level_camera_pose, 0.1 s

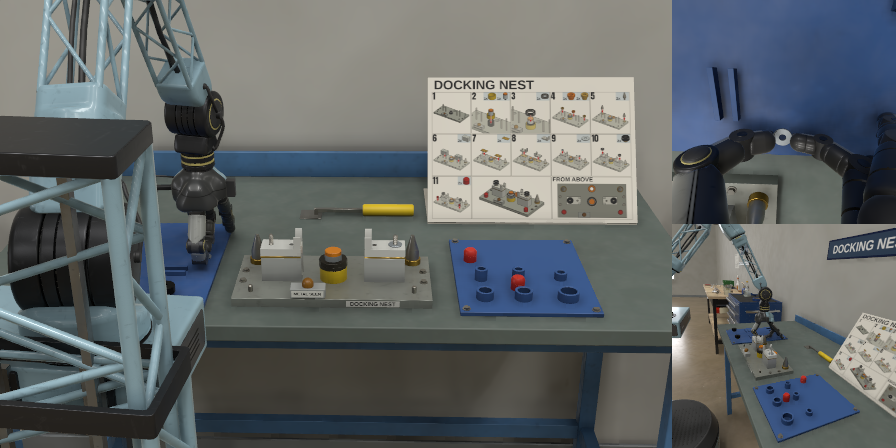R -254 744 1569, 0 100 1, 5 -1 100, 16, tips 0 -22 158, 30 116 164, 0 17 160, -30 116 164. Base. Camera 750, 0 40 92, 100 1 0
R436686642500600501505499600016t500500500i500500500m500500500r500500500 B500500500

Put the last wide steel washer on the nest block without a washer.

R436686642500600500505500600001t500509496i500492505m500487494r500492505
